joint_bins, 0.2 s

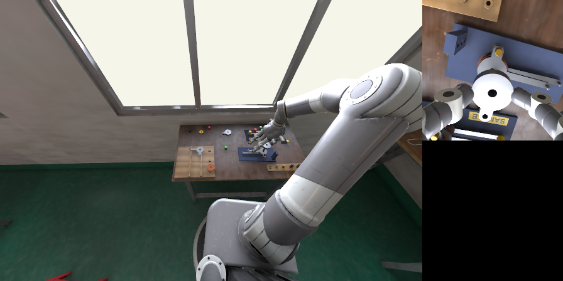R joints 39 32 29 112 -36 48 -115, 544 -130 884, 0 0 -100, -28 96 0, 43, tips 0 -34 175, 30 95 176, 0 32 178, -30 95 176. Torso joints 736. Base. Camera 13 164 1596, 59 6 -81, 10 -100 0

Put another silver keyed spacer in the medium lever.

127 130 127 129 127 125 130 47 128 128 128 128 128 128 128 128 128 128 128 128 128 128 128 128
